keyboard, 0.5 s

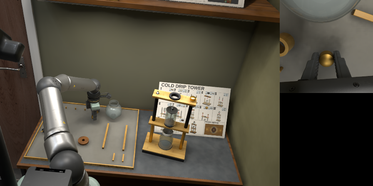R -183 1085 1229, 0 100 0, 33 0 -94, 27. Base. Camera 1910, 5 59 81, 100 -8 0

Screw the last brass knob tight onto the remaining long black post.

> d1 r86 s16 q7 x27
